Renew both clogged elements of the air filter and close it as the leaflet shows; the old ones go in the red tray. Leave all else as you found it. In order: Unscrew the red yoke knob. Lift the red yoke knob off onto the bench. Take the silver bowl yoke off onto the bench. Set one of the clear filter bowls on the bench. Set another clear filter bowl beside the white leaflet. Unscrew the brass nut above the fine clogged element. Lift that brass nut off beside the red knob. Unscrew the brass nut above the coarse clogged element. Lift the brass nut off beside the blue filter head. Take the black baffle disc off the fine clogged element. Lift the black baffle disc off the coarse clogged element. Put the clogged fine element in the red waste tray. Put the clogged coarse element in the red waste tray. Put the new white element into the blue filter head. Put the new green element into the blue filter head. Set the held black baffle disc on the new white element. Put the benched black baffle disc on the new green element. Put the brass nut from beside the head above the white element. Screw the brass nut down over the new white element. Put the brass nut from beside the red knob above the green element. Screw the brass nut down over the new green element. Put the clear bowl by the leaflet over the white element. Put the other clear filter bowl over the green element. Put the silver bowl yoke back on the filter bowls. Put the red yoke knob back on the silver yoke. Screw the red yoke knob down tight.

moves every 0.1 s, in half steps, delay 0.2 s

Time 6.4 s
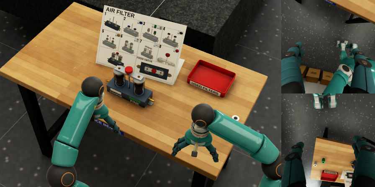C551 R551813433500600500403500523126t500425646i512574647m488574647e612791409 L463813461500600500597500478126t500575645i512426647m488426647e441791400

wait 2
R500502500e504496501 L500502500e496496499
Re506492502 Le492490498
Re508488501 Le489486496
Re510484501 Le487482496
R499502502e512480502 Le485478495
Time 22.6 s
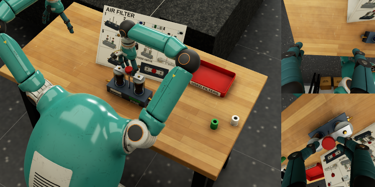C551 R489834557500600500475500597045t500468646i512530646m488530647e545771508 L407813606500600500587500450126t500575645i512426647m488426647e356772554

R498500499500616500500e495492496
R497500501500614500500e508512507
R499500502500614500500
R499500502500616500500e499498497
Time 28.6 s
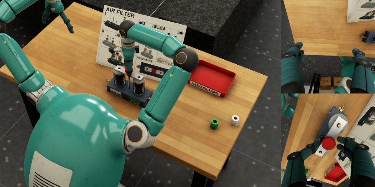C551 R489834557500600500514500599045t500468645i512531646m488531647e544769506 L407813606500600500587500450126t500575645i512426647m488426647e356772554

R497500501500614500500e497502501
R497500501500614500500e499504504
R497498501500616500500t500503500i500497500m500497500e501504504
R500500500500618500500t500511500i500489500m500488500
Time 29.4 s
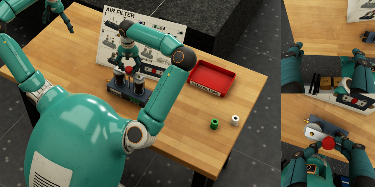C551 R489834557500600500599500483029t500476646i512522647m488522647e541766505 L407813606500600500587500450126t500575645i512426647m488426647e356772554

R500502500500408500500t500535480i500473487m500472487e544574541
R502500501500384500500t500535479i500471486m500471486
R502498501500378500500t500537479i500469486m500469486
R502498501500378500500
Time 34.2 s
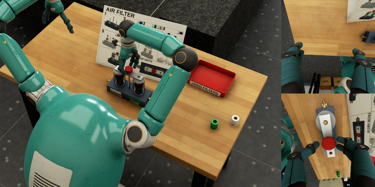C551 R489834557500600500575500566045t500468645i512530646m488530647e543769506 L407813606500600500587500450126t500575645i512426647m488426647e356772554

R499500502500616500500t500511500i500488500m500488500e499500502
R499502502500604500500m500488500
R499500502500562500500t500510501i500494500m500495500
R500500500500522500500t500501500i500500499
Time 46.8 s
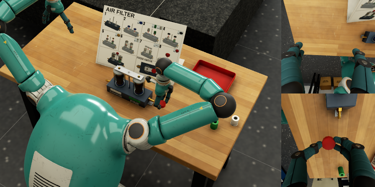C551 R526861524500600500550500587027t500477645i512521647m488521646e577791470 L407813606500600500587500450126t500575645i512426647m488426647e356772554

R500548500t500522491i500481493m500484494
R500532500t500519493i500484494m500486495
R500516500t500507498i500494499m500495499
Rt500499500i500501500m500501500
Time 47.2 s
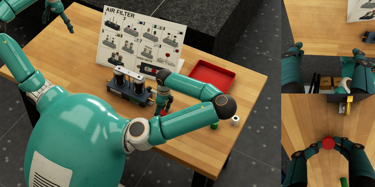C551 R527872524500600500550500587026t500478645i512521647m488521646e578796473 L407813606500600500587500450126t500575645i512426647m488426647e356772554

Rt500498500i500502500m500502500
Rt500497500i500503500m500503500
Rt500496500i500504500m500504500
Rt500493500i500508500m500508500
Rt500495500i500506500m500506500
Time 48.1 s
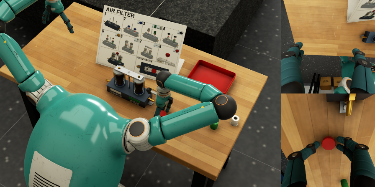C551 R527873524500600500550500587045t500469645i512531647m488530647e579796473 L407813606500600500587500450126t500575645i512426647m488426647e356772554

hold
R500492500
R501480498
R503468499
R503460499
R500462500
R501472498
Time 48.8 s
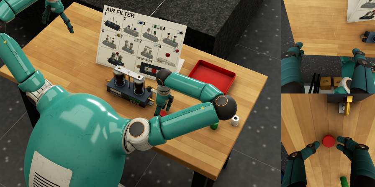C551 R527868524500600500550500587045t500469645i512531647m488530647e578794471 L407813606500600500587500450126t500575645i512426647m488426647e356772554

R503486499
R502496501
hold
R498500499
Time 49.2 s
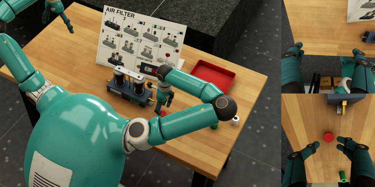C551 R527863523500600500550500587045t500469645i512531647m488530647e578793469 L407813606500600500587500450126t500575645i512426647m488426647e356772554

hold
R500500500
L498502499499496497500
L494502500499490496500
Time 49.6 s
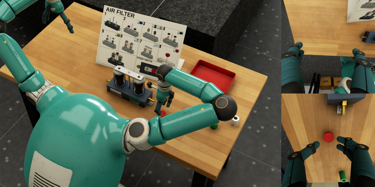C551 R527863523500600500550500587045t500469645i512531647m488530647e578793470 L407813606500600500587500450126t500575645i512426647m488426647e356772554

L490504499497484495500
L488508498496478492500e477522505
L488510498495474490500e472532510
L487514500495470490500e469536511
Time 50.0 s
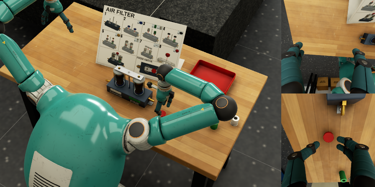C551 R527863523500600500550500587045t500469645i512531647m488530647e578793470 L405813606503600499591497458126t500575645i512426647m488426647e353775555

L488516498493468489500e471538512
Re496494499 L493518496489464488500e472542516
L499522496485462487500e474548521
L508524496483462488500e477552526
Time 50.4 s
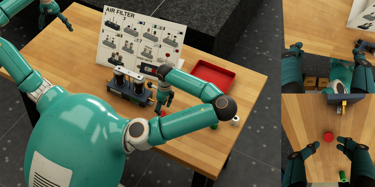C551 R527863523500600500550500587045t500469645i512531647m488530647e578793469 L403817606512599496597487480126t500575645i512426647m488426647e346783557

L516528495482462490500e483556533
L525528493480462491500e490558539
L537526491479464493500e501558544
L546524487478466497500e512558550
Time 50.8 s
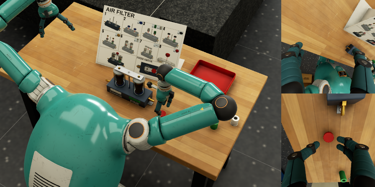C551 R527863523500600500550500587045t500469645i512531647m488530647e578792469 L406822604523597489597478511126t500575645i512426647m488426647e342795564

L554522481477466501500e521554553
L563516480478468504500e531544554
L571510474479472506500e546536559
L575506469482474511500e553530557
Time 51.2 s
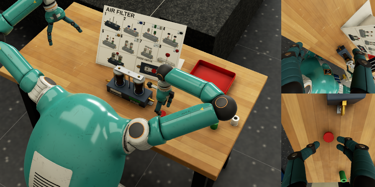C551 R527863523500600500550500587045t500469645i512531647m488530647e577792469 L416827601529594480590481538126t500575645i512426647m488426647e346806575

L576500465485474514500e561518553
L575494461491476516500e568506549
L573492456495478517500e572498544
L569490453498478518500e573486536
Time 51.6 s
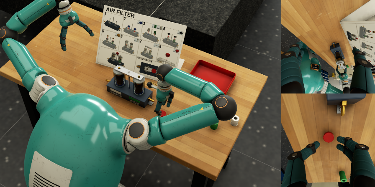C551 R527863523500600500550500587045t500469645i512531647m488530647e577792469 L432827594525593474582494557126t500575645i512426647m488426647e359810587

L564486451502478520500e573478529
L556484448507478519500e574474523
L549486451509478518500e569468515
L544488453512480516500e564466510
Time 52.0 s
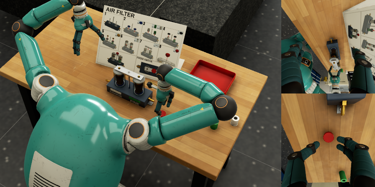C551 R527863523500600500550500587045t500469645i512531647m488530647e577792470 L447825584515596477572505569126t500575645i512426647m488426647e375806594

L539486458512482514500e560464504
L532488460513482512500e554466500
L526490464513484511500e547466496
L520490471515486507500
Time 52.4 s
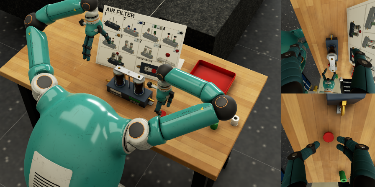C551 R527863523500600500550500587045t500469645i512531647m488530647e577792470 L456822575506599487560506580126t500575645i512426647m488426647e389798595

L515494478513488506500
L512494483509492505500
L509496486506494502500
L504498493504496501500
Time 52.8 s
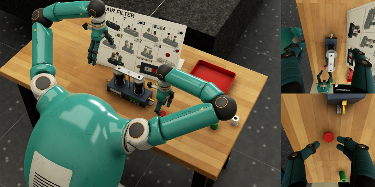C551 R527863523500600500550500587045t500469645i512531647m488530647e577792469 L460821569501600498552502586126t500575645i512426647m488426647e396793594

L501500498
hold
hold
L510504495t500492500i500509500m500509500e503492497
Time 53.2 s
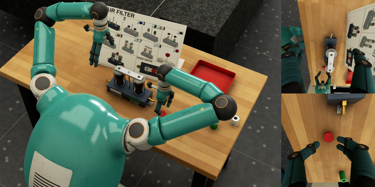C551 R527863523500600500550500587045t500469645i512531647m488530647e577792469 L461820568500600500550500587126t500575645i512426647m488426647e398792594

L522508490499500497500t500488500i500512500m500512500e508486494
L538514485t500489500i500511500m500511500e519480491
L550520480t500491500i500511500m500511500e533474487
L560524475t500493500i500511500m500511500e552480489
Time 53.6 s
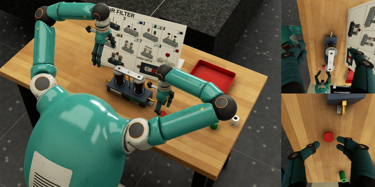C551 R527863523500600500550500587045t500469645i512531647m488530647e577792469 L465822566501600499550500587110t500564646i512437647m488437647e400789593

L565526472t500494500i500511500m500511500e563492493
L567530473t500494500i500511500m500511500e567502494
L565534474t500494500i500511500m500511500e563506493
L555536480t500493500i500511500m500511500
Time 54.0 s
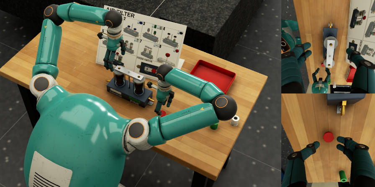C551 R527863523500600500550500587045t500469645i512531647m488530647e577792470 L479828561500600499550500587090t500556646i512450647m488450647e413787591

L541536484t500492500i500511500m500511500
L524536491t500491500i500512500m500512500
L514534496t500491500i500512500m500512500
L504528499t500491500i500512500m500512500
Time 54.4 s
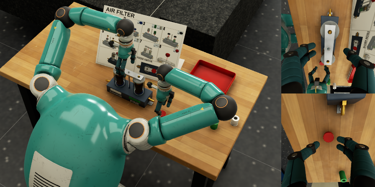C551 R527863523500600500550500587045t500469645i512531647m488530647e577792469 L488835557501600500550500587068t500548646i512463647m488463647e422789591

L503518499500502500500t500491500i500513500m500513500
L500510500t500489500i500513500m500513500
Lt500488500i500512500m500512500
Lt500487499i500506499m500506499
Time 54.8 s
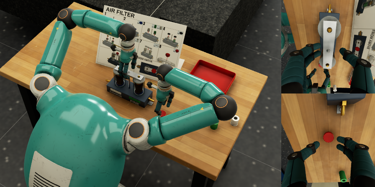C551 R527863523500600500550500587045t500469645i512531647m488530647e577792469 L489840557500600500550500586042t500536646i512477647m488477647e423792591

L500498500t500487499i500501499m500501499
L500490500t500487499
L500480500t500495498i500507498m500507498
L500476500t500488494i500518494m500518494
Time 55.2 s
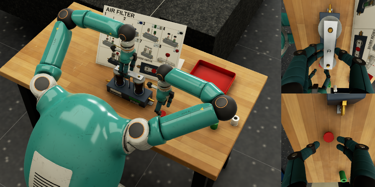C551 R527863523500600500550500587045t500469645i512531647m488530647e577792469 L489839557500600500550500586025t500523646i512480647m488480647e423791591

L500478500t500479489i500526490m500526490
L500486500t500475488
Lt500473488
hold
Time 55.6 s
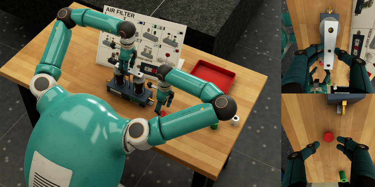C551 R527863523500600500550500587045t500469645i512531647m488530647e577792469 L489835557501600500550500586022t500524645i512485646m488485646e423790590

L500498500
R500496500t500495500i500504500m500504500 L500496500
R499484502t500487500i500512500m500513500 L497484501
R496468505t500485500i500514500m500515500 L490472505
R485446514 L464466516
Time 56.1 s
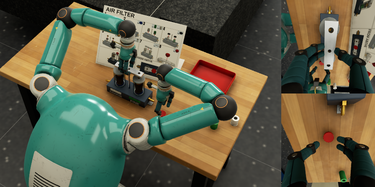C551 R527862523500600500550500587049t500467645i512532647m488532647e577792469 L489834557500600499550500586022t500524645i512485646m488485646e422789590

R473428527 L435468528
R457420543 L411488535
R446422552 L400510538
R441428559 L400522538
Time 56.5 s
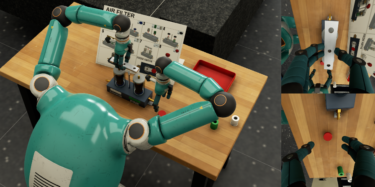C551 R523850527500600500550500587074t500454645i512545647m488545647e574786475 L479828561501600500550500586022t500524645i512485646m488485646e410788592

R440434563 L404526537e390522503
R438446564e452476579 L404528539e387522492
R436464562 L401528540e384524482
R448502553 L401528540
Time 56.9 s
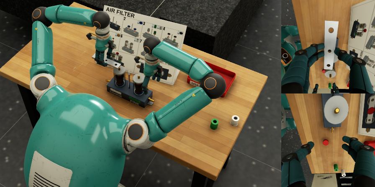C551 R510834540500600500550500587075t500453645i512545647m488545647e564778492 L458833569501600500550500586022t500524645i512485646m488485646e385793593

R462534540 L401530540
R481550521 L402528538
R493550508t500505500i500496500m500496500 L403528536
R500540500t500512500i500488500m500488500 L403534534
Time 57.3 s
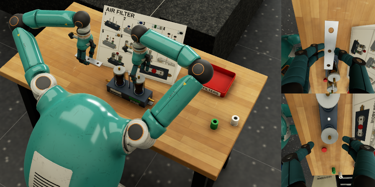C551 R500836550500600499550500587075t500453645i512545647m488545647e557779503 L436839577501600499550500586022t500524645i512485646m488485646e360799584

R501526498t500512500m500488500 L408544534
R500514500t500512500i500488500m500488500 L420560527
Rt500501500i500499500m500499500 L436576524
Rt500507499i500495499m500495499 L454588519
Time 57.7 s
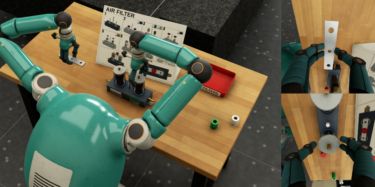C551 R500844551500600500550500587054t500464645i512535647m488535647e558782504 L416848584501600499550500586022t500524645i512485646m488485646e341802568

R500498500t500517495i500487496m500487497 L469592513
R502488501t500528491i500478494m500478495 L481580507
R502474501t500527490i500478494m500478494 L491562503
R500458500t500529490i500477494m500476494e493478489 L497542501
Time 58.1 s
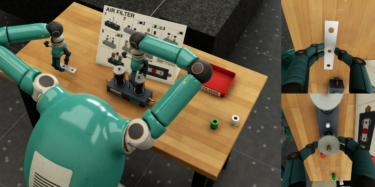C551 R500844551500600500550500587048t500468645i512532646m488533646e558782504 L406867588500600499550501586022t500524645i512485646m488485646e337802561

R500444500 L502528501t500479492i500516494m500517494e501508509
R502436501 L502514501t500493498i500506498m500506498
R502438501 Lt500501500i500499500m500499500
R500448500 Lt500502500i500498500m500498500
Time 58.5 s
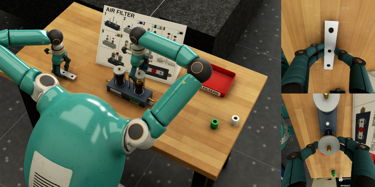C551 R500834551500600500550500587046t500469644i512531646m488533646e556777502 L406875588501600499551500586022t500524645i512484646m488484647e337803562

R499466497 L500498500t500502500i500496500m500497500
R498482499 L500484500t500503500i500495500m500495500
R500494500 L500468500t500509500i500486500m500486500
L500462500t500507500i500488500m500488500
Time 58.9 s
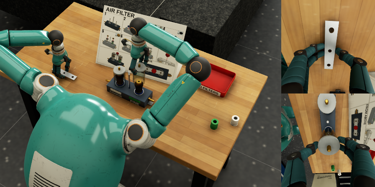C551 R500824551500600500550500587046t500469644i512531646m488533646e555775501 L406874588500600499550500586029t500527645i512481646m488482647e337803562

L500464500t500503500
L500478500t500498500i500497500
Lt500498500
hold
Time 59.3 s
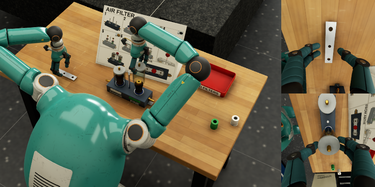C551 R500824551500600500550500587046t500469644i512531646m488533646e555775501 L406867588501600500550500586046t500533645i512470647m488470647e336802561

L500500500
R503498499 L503498499t500504500i500495500m500495500
R513490498 L516492495t500513500i500487500m500487500
R528482496 L535486488t500514500i500485500m500485500
R556486495 L561474479t500511500m500489500
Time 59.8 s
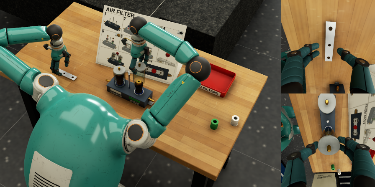C551 R501824550500600500550500587046t500469644i512531646m488533646e556775500 L407866588501600500550500586053t500536645i512465647m488465647e337802562

R583498490e539516456 L582464471
R602512488e547524445 L596458467
R611520489e549532444 L601456465
R612526489e546536447 L604454464
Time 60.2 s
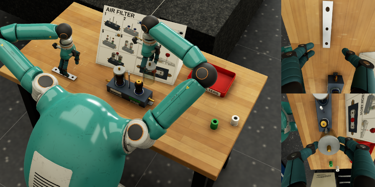C551 R517823549500600500550500587046t500469644i512531646m488533646e563778492 L423859583500600500550500586074t500546645i512455647m488455647e349803576

R612526489e540534447 L604456464
R612528489e533532450 L604458464
R611530489 L604458464
R607538492 L602458463e621470523
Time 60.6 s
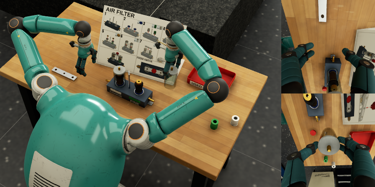C551 R541829547500600500550500587046t500469644i512531646m488533646e572786481 L446850575500600500550500586075t500547645i512455647m488455647e373801592

R602550495 L601460465
R588566494 L600466469
R568580496 L593474471
R538578499 L568496477
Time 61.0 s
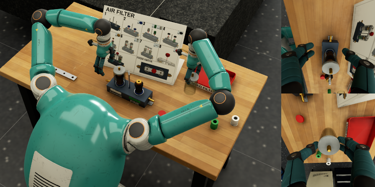C551 R563840546500600499550501587046t500469644i512531646m488532646e577793474 L468841568500600500550500586075t500547645i512455647m488455647e399795595

R515568500 L540516485t500495500i500504500m500504500
R502548501 L516524495t500488500i500512500m500512500
R500532500t500522494i500483496m500482496e501502498 L503524499t500488500i500512500
R500514500t500507498i500494499m500494499 Lt500488500i500512500m500512500
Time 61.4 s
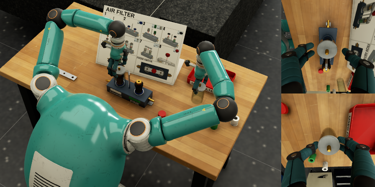C551 R569854546500600500550500587046t500469644i512531646m488532646e580799472 L478843565500600500550500586067t500542645i512458647m488458647e411795595

Rt500499500i500501500m500501500 Lt500499500i500501500m500501500
Rt500498500i500502500m500502500 Lt500493499i500505499m500505499
Rt500498500i500503500m500503500 Lt500483495i500513497m500513497
Rt500497500i500504500m500504500 L500500500t500472491i500521495m500522495
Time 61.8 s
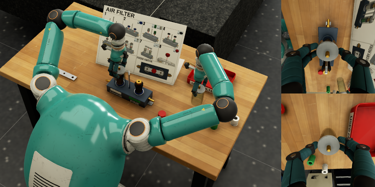C551 R569856546500600500550500587051t500466645i512533646m488534646e579798472 L478844564500600499550500586051t500534645i512466647m488466647e410796595

Rt500487500i500512500m500512500 Li500521494m500522494
Rm500510500 Lt500471490i500524494m500524494
Rt500491500
L500500500
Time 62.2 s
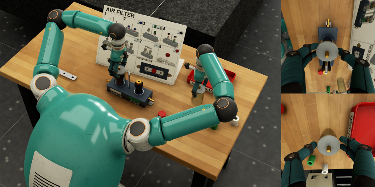C551 R569856546500600500550500587069t500456645i512542646m488543646e579798472 L478845564501600499550500586047t500532645i512468646m488468646e410796595

hold
Rt500500501
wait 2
R500498500 L500498500
R500486500 L500488500
R500472500 L500474500
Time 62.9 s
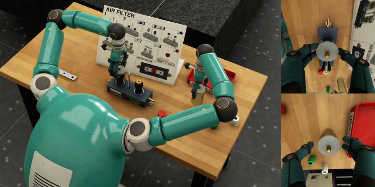C551 R569856546500600500550500587075t500453646i512545646m488545646e579798472 L478845564500600499550500586047t500532645i512468646m488468646e410796595

R501456498 L499456497
R501444498 L499440497
R501448498 L499434497e501462484
R500464500 L498438499e501464484
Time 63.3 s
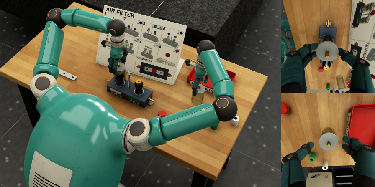C551 R569847545500600500550500587075t500453646i512545646m488545646e579796472 L478836564501600500550500586047t500532645i512468646m488468646e411792594

R500482500 L500450500e501478490
L501466503
L502482501
R500500500
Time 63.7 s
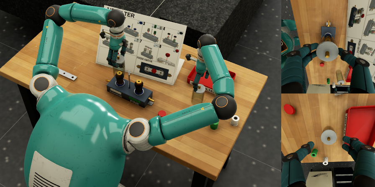C551 R569842545500600500550500587075t500453646i512545646m488545646e578794472 L478825564501600499550500586047t500532645i512468646m488468646e411787591

hold
hold
R484500503500502500500t500508500i500491501m500491501 L491492508
R465498504t500511500i500487501m500487501 L478484516
R437494505500502500500t500511499i500488500m500488500 L456490534
